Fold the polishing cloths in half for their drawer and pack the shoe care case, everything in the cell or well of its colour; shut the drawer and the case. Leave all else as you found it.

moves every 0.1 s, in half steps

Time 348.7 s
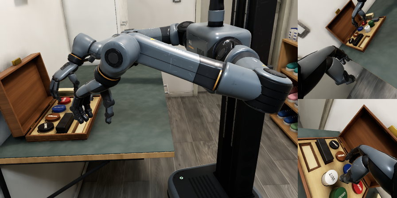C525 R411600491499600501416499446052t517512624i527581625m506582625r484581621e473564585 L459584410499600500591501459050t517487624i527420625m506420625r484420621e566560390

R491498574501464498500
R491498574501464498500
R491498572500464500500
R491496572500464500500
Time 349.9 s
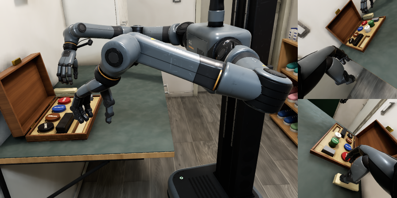C525 R403599539499600500485500401052t517512624i527581625m506582625r484581621e481563605 L459584410499600500591501459050t517487624i527420625m506420625r484420621e566561390

R433512526500480500500
R443526514502486501500
R465546507502492501500
R484552506502496501500
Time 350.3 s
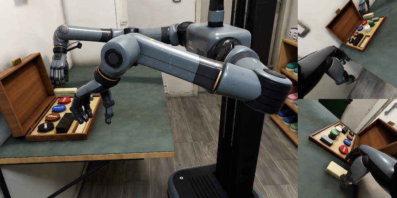C525 R391606542499600499496499400052t517512624i527581625m506582625r484581621e474563588 L459584410499600500591501459050t517487624i527420625m506420625r484420621e566561390

R493548502
R498538501
R500524500
R501514498
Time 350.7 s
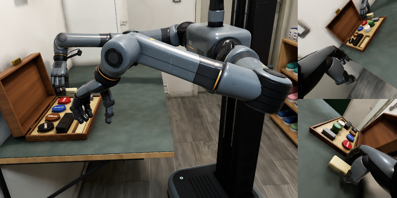C525 R390614543499600500497500400052t517512624i527581625m506582625r484581621e474566586 L459584410499600500591501459050t517487624i527420625m506420625r484420621e566561390

hold
hold
hold
Rt500507500i499495500m500494500r501494500
Rt500513500i499489500m500489500r501489500
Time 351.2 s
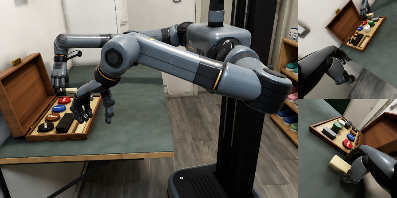C525 R390615543499600500497500400047t517515624i526579625m506579625r485579621e474567585 L459584410499600500591501459050t517487624i527420625m506420625r484420621e566561390

Ri499488500m500488500r501488500
Rt501507499i500497499m500499499r500495500
R500500500t501515496i500493498m500497498r500496500
Rt502525493i499489497m500495498r500496499
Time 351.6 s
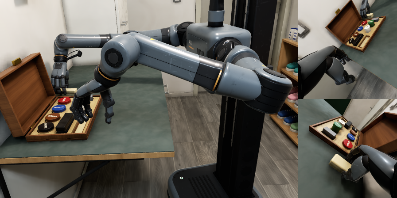C525 R390615543499600500497500400032t517524623i526572624m506573624r485571621e474567585 L459584410499600500591501459050t517487624i527420625m506420625r484420621e566561390

R500494500t502525493i499486497
R500482500t502525492i499484496m500493498r500495499
R500466500m500492498e499478504
R500452500t502524492m500493498
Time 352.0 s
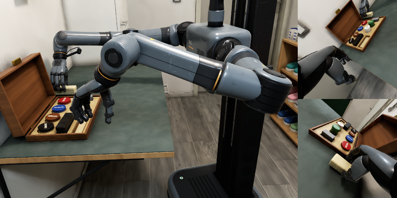C525 R390610543499600500497500400030t517525623i526572624m506572624r485571621e474564586 L459584410499600500591501459050t517487624i527420625m506420625r484420621e566561390

R506436500t502523493i499485496
R515426498500504500500t501522494i499486497
R531436492500510500500t501521494i499487497
R554464485500514500500t501520495m500495499
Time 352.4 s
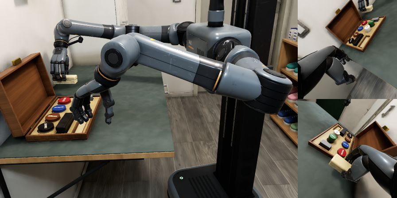C525 R395596541498600500492500400031t517525623i526572624m506572624r485571621e475560593 L459584410499600500591501459050t517487624i527420625m506420625r484420621e566561390

R568484479500518500500t501518495i499489498r500496499
R566494464500524500500t501517495i499490498
R556498445499532498500t501517496m500496499e527490546
R543500433499534498500e516490525
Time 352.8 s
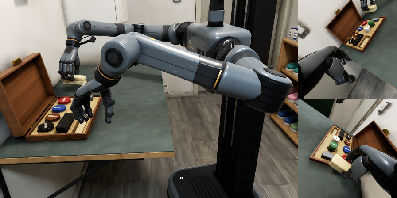C525 R409595532499600501471500404031t517524623i526572624m506571624r485570621e483560608 L459584410499600500591501459050t517487624i527420625m506420625r484420621e566560390

R530498427498534499500
R519500428500536500500
R517498430500536500500
R519500430498536499500
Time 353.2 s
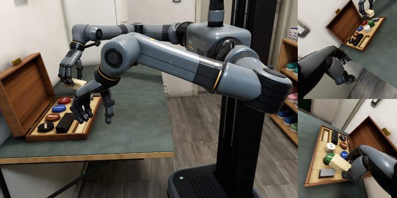C525 R413595516499600501447501415031t517524623i526572624m506571624r485570621e482560607 L459584410499600500591501459050t517487624i527420625m506420625r484420621e566560390

R519500428498536501500
R517500428499536502500
R517498430500536500500
R519498430500536500500
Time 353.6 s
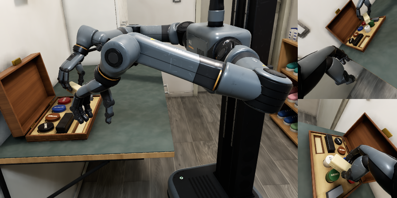C525 R417595500499600501425500433031t517524623i526572624m506571624r485570621e477560598 L459584410499600500591501459050t517487624i527420625m506420625r484420621e566560390

R520498431500536500500e476494442
R520500431500536500500e479494439 Le501502498
R519498430499536502500e481496431
R518500432500536500500
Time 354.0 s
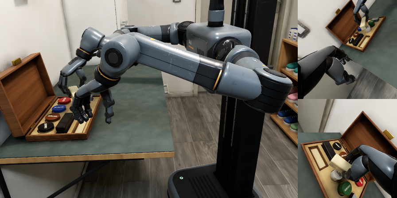C525 R421594485500600501410500457031t517524623i526572624m506571624r485570621e473559584 L459584410499600500591501459050t517487624i527420625m506420625r484420621e566560390

R520500433500536500500
R520502433500534500500
R519498428499534502500
R520502433499534502500
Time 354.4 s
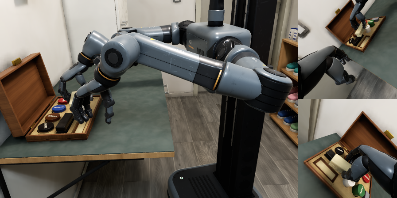C525 R426595470500600501402500482031t517524623i526572624m506571624r485570621e471559566 L459584410499600500591501459050t517487624i527420625m506420625r484420621e566560390

R519508437499532502500
R515524452500524500500e510500432
R509542467500516500500
R505548483500508500500
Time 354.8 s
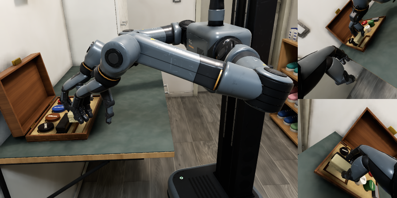C525 R429602460500600502400500499031t517524623i526572624m506571624r485570621e474560551 L459584410499600500591501459050t517487624i527420625m506420625r484420621e566560390

R502544494
R499532502
R499520502
R499510502
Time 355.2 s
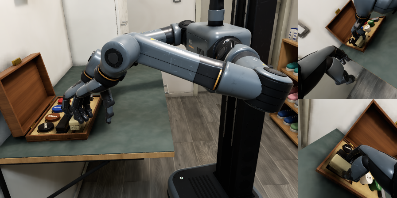C525 R429608460500600502400500499031t517524623i526572624m506571624r485570621e474563550 L459584410499600500591501459050t517487624i527420625m506420625r484420621e566560390

hold
hold
hold
R502504501
R503508503
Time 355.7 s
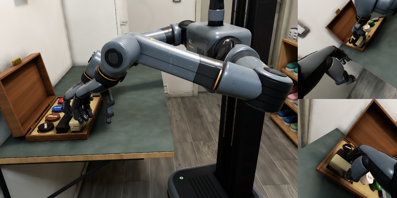C525 R429609460500600502400500499031t517524623i526572624m506571624r485570621e474564550 L459584410499600500591501459050t517487624i527420625m506420625r484420621e566560390

R503510503500498500500
R501510502
R502510501
R502508501
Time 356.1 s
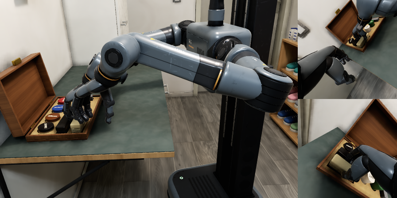C525 R429611461500600502400500498031t517524623i526571624m506571624r485570621e474565551 L459584410499600500591501459050t517487624i527420625m506420625r484420621e566560390

R500508500
R499508502
R499508502
hold
hold
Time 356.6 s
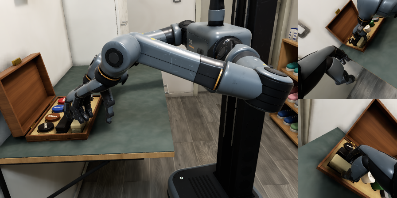C525 R429611461499600502400499498031t517524624i526571624m506571624r485570621e474565551 L459584410499600500591501459050t517487624i527420625m506420625r484420621e566560390

Rt500509498i500495499m500498499r500498500
R501506502t500501500i500500501m500501500r500500501
Rt500499500i500501500r500501500
R500504500t500499500i500502500m500502500r500502500
R498494499t500498499i500502499m500503500r500503499
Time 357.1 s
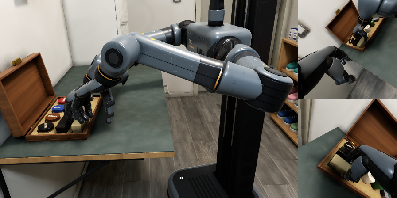C525 R430611461500600502400500498034t517521624i526573625m506572624r485571621e474566551 L459584410499600500591501459050t517487624i527420625m506420625r484420621e566560390

R498484499t500498500i500503500m500504501r500503500
R500472500t500498500m500503500e498480501
R500462500t500497500i500501500m500501500r500503500
R500458500r500502500
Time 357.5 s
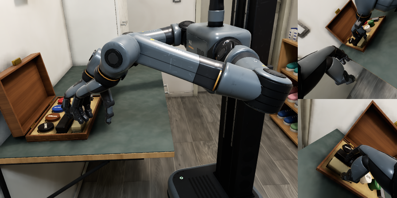C525 R429606460500600502400500498040t516519624i526575625m506575624r485574621e474562551 L459584410499600500591501459050t517487624i527420625m506420625r484420621e566561390

R499462502m500500501
R499474502
R500482500
hold
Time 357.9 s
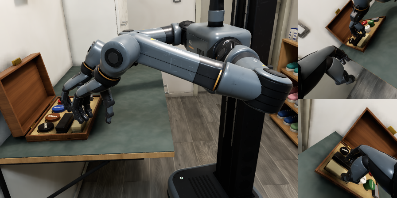C525 R429599461500600502400500498041t516518623i526575624m506576625r485576621e474560551 L459584410499600500591501459050t517487624i527420625m506420625r484420621e566560390

R502496501
hold
R500500500
R499500502 Lt500498500i500502500m500502500r500502500
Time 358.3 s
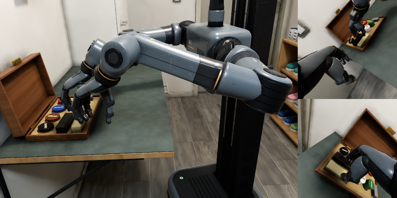C525 R429599461500600502400500498041t516518623i526575624m506575625r485576621e474559551 L459584410499600500591501459050t517487624i527420625m506420625r484420621e566560390

R501492513 Lt500494500m500501500
R502484530 Lt500498500m500501500
R503474550500502500500 Li500501500
R504468569
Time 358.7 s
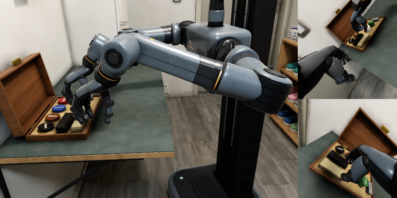C525 R430595469500600501400500499041t516518623i526575624m506575625r485576621e472559557 L459584410499600500591501459046t517484624i526422625m506422625r485422621e566560390

R504470588e490488584
R504478600500500500500e499490599
R505486605
R505492607 L499498504
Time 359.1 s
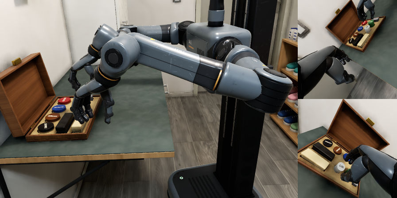C525 R431590491499600501400499499041t516518623i526575624m506575625r485576621e472558578 L459584410499600500591501459046t517484624i526422625m506422625r485422621e566560390

R504496609 L491494510499498502500
R503498613 L482490520501496504500
R506496611e539492601 L470482535501492504500
R506494609e549484598 L458476549500490506500
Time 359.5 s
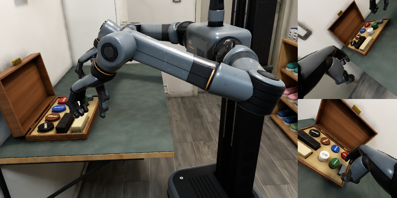C525 R431590512499600501400499499041t516518623i526575624m506575625r485576621e478558601 L455582414497600501592503462046t517484624i526422625m506422625r485422621e562561390

R505494607e555480589 L449470559502490509500
R505494607 L441466565504488509500
R505492607 L438462568504486509500
R502492608 L440464569502486509500
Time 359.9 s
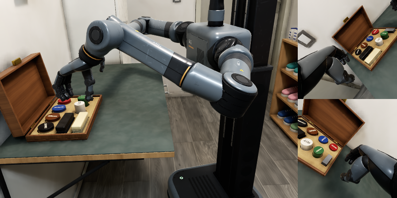C525 R432588539500600501400500499041t516518623i526575624m506575625r485576621e492554621 L441573430490600502595510472046t517484624i526422625m506422625r485422621e547564393

R502494608 L443462568501488511500
R502496608 L443464568503488511500
R502494608 L443464568503486511500
R503492604 L442464563501486511500
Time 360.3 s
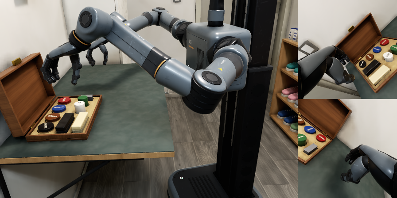C525 R433587560500600501400500499041t516518623i526575624m506575625r485576621e513544634 L429566443484599503597516481046t517484624i526422625m506422625r485422621e531564400

R503492598 L440466563501488511500
R504492588 L440470563501490511500
R503494575 L436474562501490511500
R502496561 L434478563503490511500
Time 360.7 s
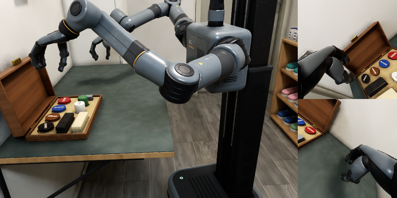C525 R433585581500600501400500499041t516518623i526575624m506575625r485576621e530533636 L413558459476597502596524490046t517484624i526422625m506422625r485422621e517561411

R501498542 L432482561503490513500
R502498525 L433482559501492513500
R501500511 L430482560501492513500
L430482560501492511500
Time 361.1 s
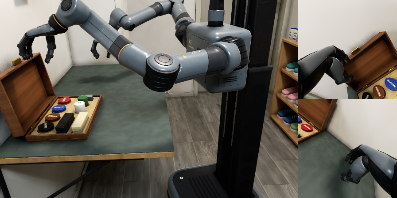C525 R433585586500600501400500499041t516518623i526575624m506575625r485576621e535530636 L398554473468595501595532496046t517484624i526422625m506422625r485422621e505558425

L433484557501492511500
L435488551499492510500
L438498537500494508500
L442506524
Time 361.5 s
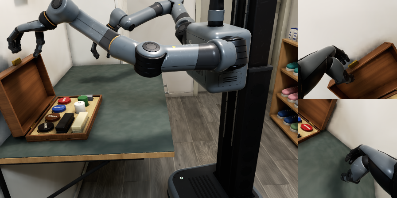C525 R433585586500600501400500499041t516518623i526575624m506575625r485576621e535530636 L383552483463593499593537501046t517484624i526422625m506422625r485422621e498553442

L452512510
L464514503
L475514500
L484508498
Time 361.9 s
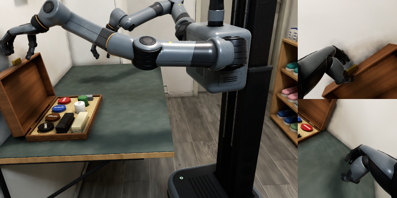C525 R433585586500600501400500499041t516518623i526575624m506575625r485576621e535530636 L376554485462593499593538501046t517484624i526422625m506422625r485422621e495551452

L492504498
hold
hold
hold
hold
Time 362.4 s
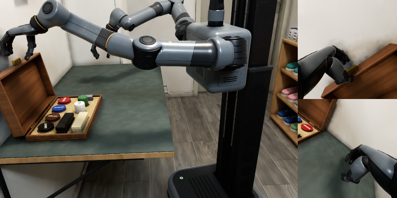C525 R433585586500600501400500499041t516518623i526575624m506575625r485576621e535530636 L375554484462592499592538501046t517484624i526422625m506422625r485422621e495551453

L501510498
L501520498
L501524498
L501524498e502508486
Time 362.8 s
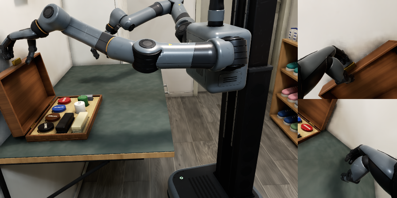C525 R433585586500600501400500499041t516518623i526575624m506575625r485576621e535530636 L375558484462592499592538501046t517484624i526422625m506422625r485422621e495553452

L501522498
L500518500
L501512498
L501506498
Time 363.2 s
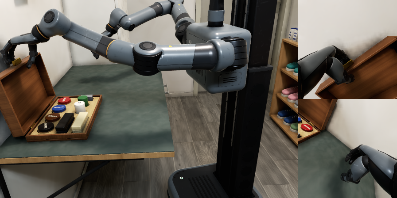C525 R433585586500600501400500499041t516518623i526575624m506575625r485576621e535530636 L375562484462592499592538501046t517484624i526422625m506422625r485422621e496555450

R500500500 L501502498
hold
L500500500
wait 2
L504498499
L511496499501500498500
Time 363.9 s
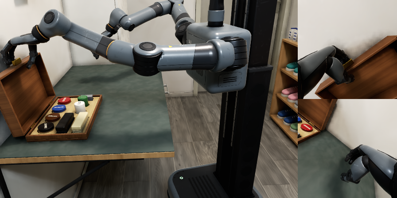C525 R433585586500600501400500499041t516518623i526575624m506575625r485576621e535530636 L376562484462592499592538501046t517484624i526422625m506422625r485422621e496555449

L519494499500500494500
L525494498500500492500
L527490499501500490500m500501500
L527488499499500487500i500501500
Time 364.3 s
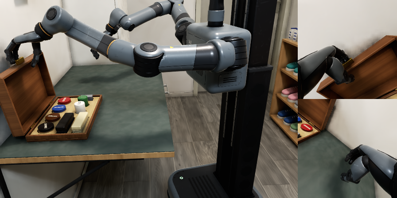C525 R433585586500600501400500499041t516518623i526575624m506575625r485576621e535530636 L381561483467594500594533501046t517484624i526421625m506421625r485422621e496554446

L527490501499500487500
L524492502499500487500
L522490502501500488500i500501500
L520488501501500490500
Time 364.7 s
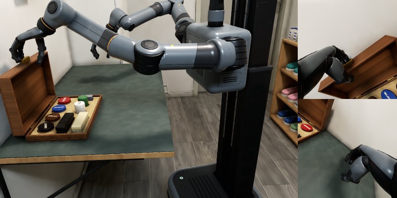C525 R433585586500600501400500499041t516518623i526575624m506575625r485576621e535530636 L386559484476597500597524501046t517484624i526422625m506421625r485422621e497552446

L519490499500500492500m500501500
L516492500500500494500i500501500
L511496499499500496500
L506496500
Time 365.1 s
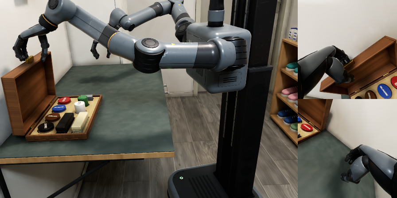C525 R433585586500600501400500499041t516518623i526575624m506575625r485576621e535530636 L390557484481598500598519501046t517484624i526422625m506422625r485422621e497551445

L504498499501500498500i500501500
Lm500501499
hold
hold
Lt500495500i500505500r500505500
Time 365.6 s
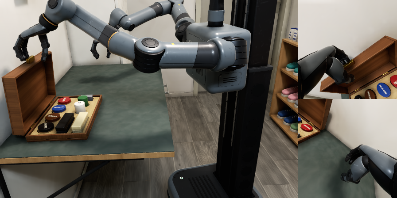C525 R433585586500600501400500499041t516518623i526575624m506575625r485576621e535530636 L390557484482598500598518501045t517484624i526422625m506422624r485422621e497551445

Lm500500501
Li500499500r500506500
Lt500496500i500498500r501506500
Lt500496500r501506500
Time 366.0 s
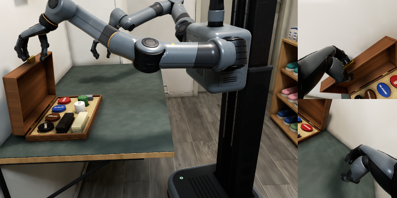C525 R433585586500600501400500499041t516518623i526575624m506575625r485576621e535530636 L390557484482598500598518501040t517479624i526423625m506422625r485429621e497551445

Lt500496500r501506500
Lt500496500r501506500
Lt500496500r501506500
Lt500496500r501506500
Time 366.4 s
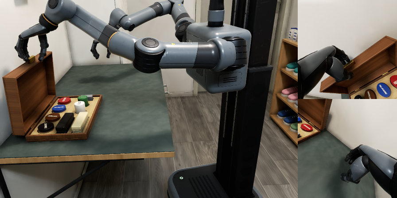C525 R433585586500600501400500499041t516518623i526575624m506575625r485576621e535530636 L390557484482598500598518501035t517474624i526423625m506422625r486437621e497551445

Lt500496500r501506500
Lt500496500r500505500
Lt500496500
Lt500496500
